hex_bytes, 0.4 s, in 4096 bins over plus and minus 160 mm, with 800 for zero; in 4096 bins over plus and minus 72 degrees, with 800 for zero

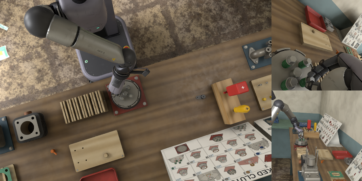R -66 1006 117, 1 100 0, -48 1 -88, 5, tips 13 30 104, 20 47 105, 5 50 106, -8 35 48. Base. Camera 1122, 0 99 11, 100 0 0

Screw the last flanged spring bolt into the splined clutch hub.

7FA8037F97FD801A2FEEE7EF74184080985781C80D86F82B800800800800800800
